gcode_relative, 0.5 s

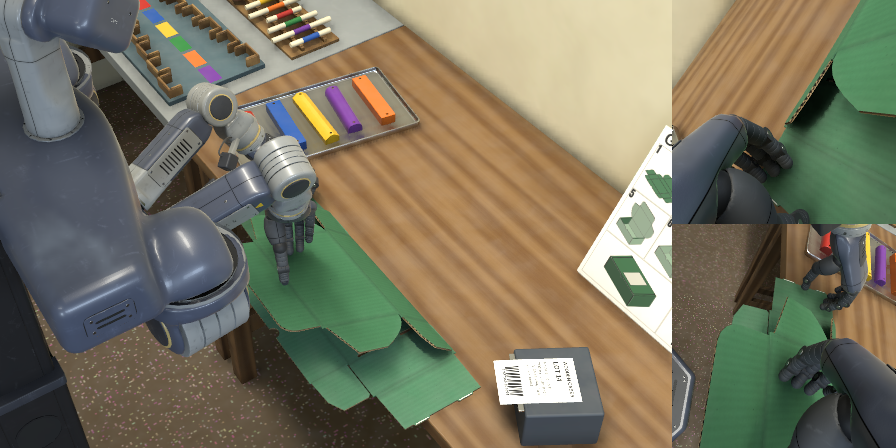R 308 11 125, -14 -26 -96, 45 84 -29, 70, tips 15 4 124, 22 88 126, 4 90 125, -12 89 122, -28 92 108. L 433 226 18, -3 2 -100, -85 52 3, 40, tips 15 -19 125, 21 -74 126, 4 -75 125, -12 -75 122, -28 -77 109. Base. Camera -173 -942 1259, 37 61 -70, 84 -54 -3

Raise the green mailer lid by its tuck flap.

T1 G91 G1 X32.8 Y-2.1 Z-59.1 A3.8 B-2.1 C-1.0 S70.2
T2 G91 G1 X0.0 Y0.0 Z0.0 A0.0 B0.0 C0.0 S42.9
